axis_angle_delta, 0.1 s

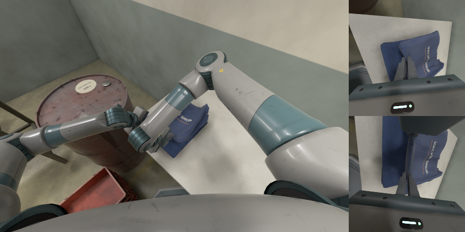R 435 -13 930, 41 -41 -81, 57 -59 58, 7. L 529 83 929, 40 -42 -81, 58 -57 58, 7. Base. Head -5 55. Camera 128 -4 1558, 57 -5 -82, -9 -100 0

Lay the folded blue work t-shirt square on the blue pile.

right position: -1.2 1.2 -1.7; rotation: -0.56 -0.83 0.00 2.2; gripper: 0.7
left position: -1.2 1.3 -1.6; rotation: -0.79 -0.61 0.00 2.1; gripper: 0.8
base: 0.0 0.0 0.0
head: -0.1 -0.1
